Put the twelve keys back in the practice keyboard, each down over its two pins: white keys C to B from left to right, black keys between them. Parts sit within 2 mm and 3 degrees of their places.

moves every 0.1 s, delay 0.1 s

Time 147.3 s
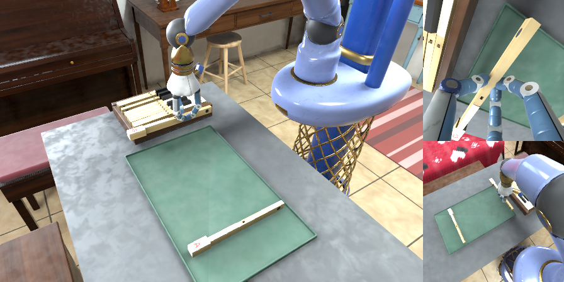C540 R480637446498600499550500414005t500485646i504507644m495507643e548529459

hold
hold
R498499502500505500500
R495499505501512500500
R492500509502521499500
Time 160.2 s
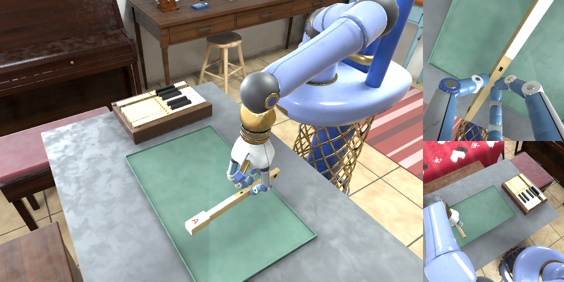C540 R518636379500600498433502574005t500485645i505507643m496507643e583552424

R464500549500459499500e474482513
R463500552500457499500e470483515
R463500553500457499500e469484516
R462500553501457500500e468486517
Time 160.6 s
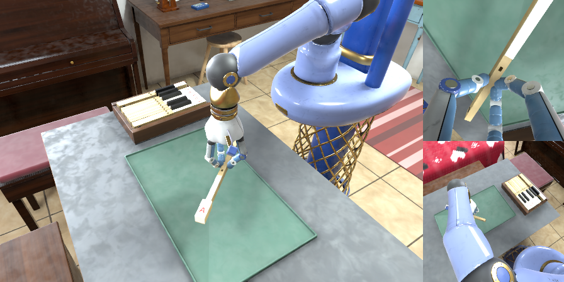C540 R503636401503600498402503522005t500485645i505507643m496507643e571545430

R462500553501457501500e467489519
R462500552501457500500e467491521
R463499552500458500500e466492522
R463499551500458500500e467494523
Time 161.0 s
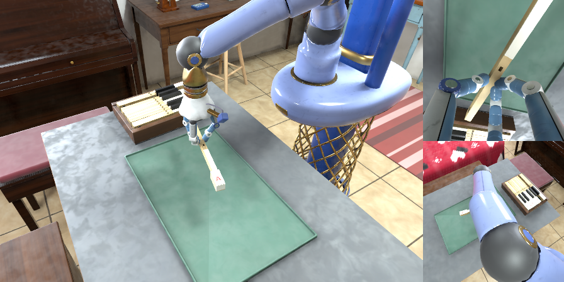C540 R487637425503600501409503458005t500485645i505507643m496507643e556540440

R463498551501457500500e467496525
R463498552501457501500e467497527
R463499552500458501500e468499529
R464499552500457500500e468502531
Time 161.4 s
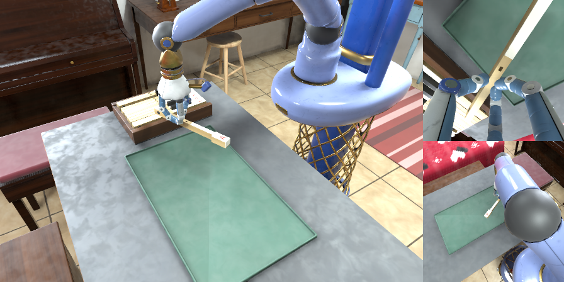C540 R471636448502600502453503412005t500485645i505507643m496507643e542539452

R464499552500457500500e469504532
R465500551500458501500e471505533
R466500550500460501500e473508533
R469500545500465500500
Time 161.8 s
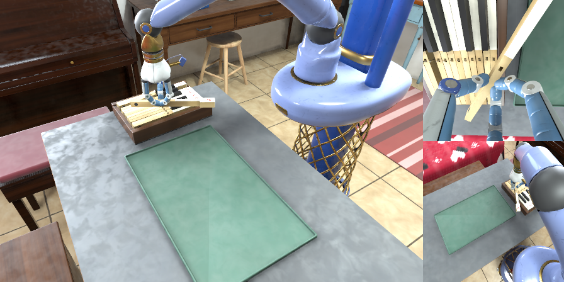C540 R455636471500600503516503401005t500485645i505507642m496507643e528542467

R473500539500472501500
R478503531500482501500
R484505523500492501500
R490506514500497501500
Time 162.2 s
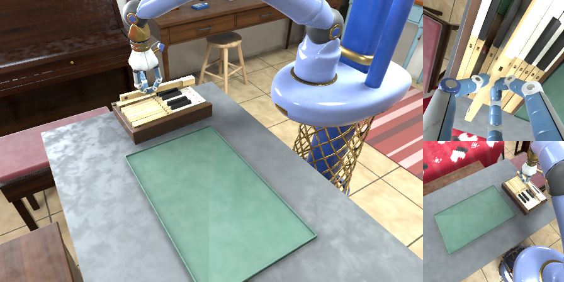C540 R445637487500600503550503413005t500485645i505507642m496507643e521547478

R494505507
R498503503
hold
hold
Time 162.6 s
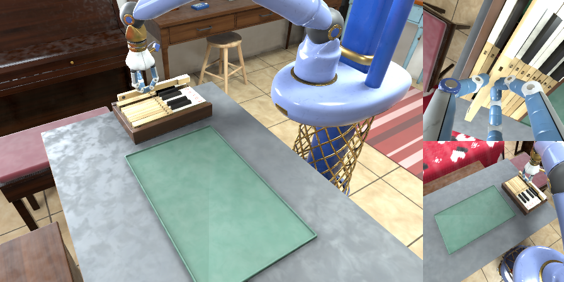C540 R442639490499600503551503414005t500485645i505507642m496507643e519549479

hold
hold
R499501500500500499500
R499503499
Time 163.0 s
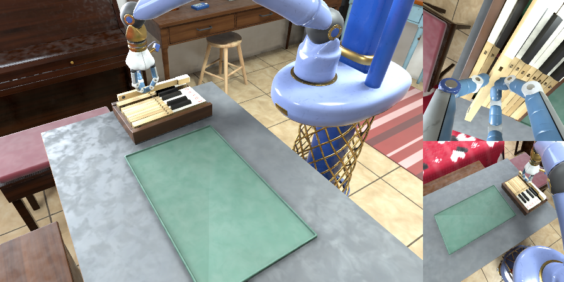C540 R442639490499600503551503414005t500485645i505507642m496507643e519549479

R498504499499500499500
R499505499
R500505500500500499500
R500505500
